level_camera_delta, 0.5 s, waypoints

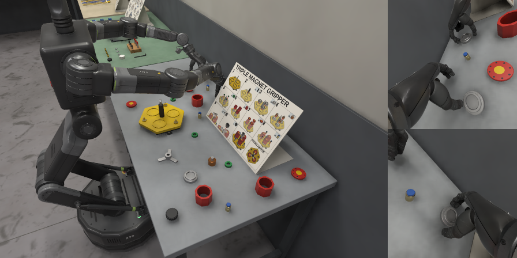R 161 762 1184, 0 100 0, 78 0 62, 68, tips 15 5 125, 23 88 126, 6 88 125, -10 40 66, -22 39 59. L 26 730 1371, 0 100 0, -93 0 37, 70, tips 15 -4 124, 24 -89 126, 6 -89 125, -10 -41 66, -22 -39 59. Base. Camera 1597, 0 65 76, 100 0 0

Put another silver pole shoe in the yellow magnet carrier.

R500500500500500500468t501515499i500488500m500488499r500500499l500500499 L467472499500499500501t500501500i500500500m500500500r500500499l500500500 B500500500
